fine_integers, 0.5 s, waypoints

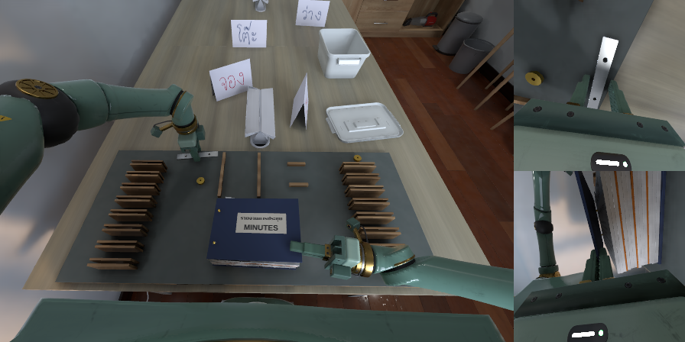R 268 -80 854, 15 98 -8, -1 -8 -100, 4. L 591 222 776, 0 -1 -100, 99 13 0, 36. Base. Head 2 56. Camera 144 2 1343, 56 2 -83, 3 -100 0
26799,-7968,85422,-16493,1224,-1220,352,59134,22181,77605,20636,23563,-132,3558,0,0,0,323,9798

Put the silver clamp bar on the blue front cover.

26762,-7982,85203,-16495,1226,-1217,0,59050,22205,77287,20564,23641,-117,3558,-3,8,0,330,9797
